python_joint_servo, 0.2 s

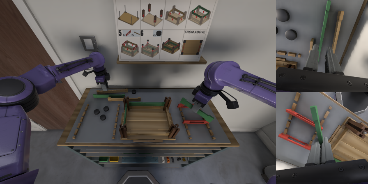R joints 132 72 62 123 -34 -117 48, 404 -287 182, -1 0 -100, -63 78 0, 7. L joints 111 27 57 64 -34 -94 -34, 629 215 111, 0 0 -100, 100 -2 0, 20. Torso joints 755. Base. Camera 130 -1 591, 69 -1 -72, -1 -100 0
right.servo_j([2.312, 1.265, 1.085, 2.146, -0.589, -2.036, 0.840])
right.gripper.move(0.007)
left.servo_j([1.943, 0.467, 0.988, 1.125, -0.595, -1.635, -0.590])
left.gripper.move(0.020)
torso.move(0.755)
base.move(0.000, 0.000, 0.000)

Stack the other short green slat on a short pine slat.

right.servo_j([2.331, 1.172, 1.067, 2.132, -0.590, -1.960, 1.044])
right.gripper.move(0.000)
